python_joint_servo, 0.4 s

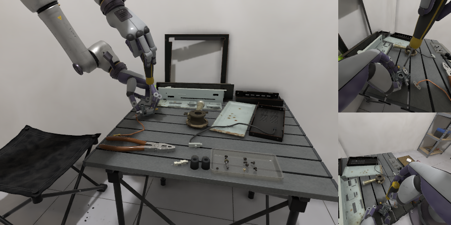R joints -27 88 41 126 -82 -17, 583 17 193, 37 -2 -93, -27 -96 -8, 18, tips 13 34 136, 24 69 138, 5 68 138, -11 28 71. L joints 17 95 61 -112 -35 83, 602 62 23, -30 -55 -78, -88 48 0, 30, tips 17 -29 136, 24 -73 137, 5 -78 137, -11 -28 70. Camera 145 -487 320, 66 63 -40, 69 -72 -1
right.servo_j([-0.472, 1.541, 0.722, 2.197, -1.427, -0.295])
right.gripper.move(0.018)
right.move_thumb(0.013, 0.034, 0.136)
right.move_index(0.024, 0.069, 0.138)
right.move_middle(0.005, 0.068, 0.138)
right.move_ring(-0.011, 0.028, 0.071)
left.servo_j([0.297, 1.652, 1.073, -1.949, -0.608, 1.450])
left.gripper.move(0.030)
left.move_thumb(0.017, -0.029, 0.136)
left.move_index(0.024, -0.073, 0.137)
left.move_middle(0.005, -0.078, 0.137)
left.move_ring(-0.011, -0.028, 0.070)

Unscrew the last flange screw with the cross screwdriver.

right.servo_j([-0.470, 1.551, 0.715, 2.195, -1.425, -0.294])
right.gripper.move(0.004)
right.move_thumb(0.016, 0.058, 0.128)
right.move_index(0.024, 0.056, 0.135)
right.move_middle(0.005, 0.055, 0.132)
left.servo_j([0.298, 1.662, 1.067, -1.949, -0.605, 1.445])
left.gripper.move(0.015)
left.move_thumb(0.013, -0.049, 0.130)
left.move_index(0.025, -0.068, 0.136)
left.move_middle(0.004, -0.061, 0.131)
left.move_ring(-0.011, -0.028, 0.071)
